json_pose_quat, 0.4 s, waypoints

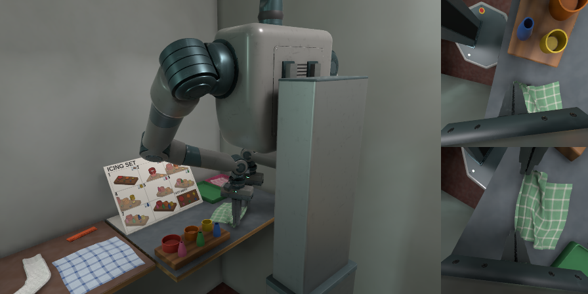R 429 -278 27, 3 2 -100, 86 51 4, 2. L 346 -136 28, 4 -1 -100, 85 52 3, 2. Base. Camera -494 591 658, 76 -59 -26, -61 -79 -2
{"right": {"position": [0.429, -0.278, 0.027], "rotation": [0.011, 0.493, 0.870, 0.016], "gripper": 0.002}, "left": {"position": [0.346, -0.136, 0.028], "rotation": [0.018, 0.491, 0.871, 0.005], "gripper": 0.002}, "base": [0.000, 0.000, 0.000]}

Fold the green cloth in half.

{"right": {"position": [0.447, -0.276, 0.115], "rotation": [0.098, 0.538, 0.830, 0.107], "gripper": 0.000}, "left": {"position": [0.380, -0.125, 0.114], "rotation": [0.114, 0.538, 0.831, 0.083], "gripper": 0.000}}
